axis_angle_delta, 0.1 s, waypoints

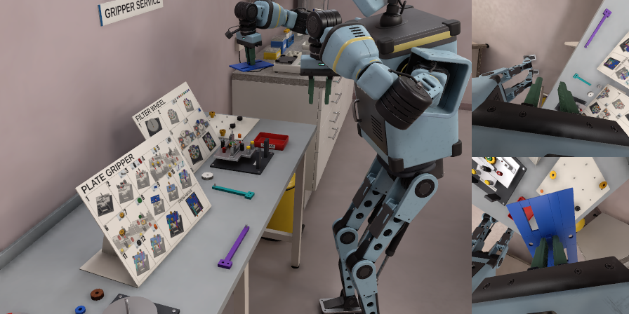R 436 -407 328, -11 -6 -99, 48 -87 0, 11. L 347 272 392, 0 1 -100, 97 -24 0, 32. Base. Camera 725 1480 828, -10 -89 -44, -99 12 -1

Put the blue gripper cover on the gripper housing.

right position: 0.3 -0.3 -0.1; rotation: 0.41 0.25 -0.87 0.5; gripper: 0.0
left position: 0.3 -0.2 0.0; rotation: 0.27 -0.96 0.02 0.6
base: 4.8 -2.6 0.0
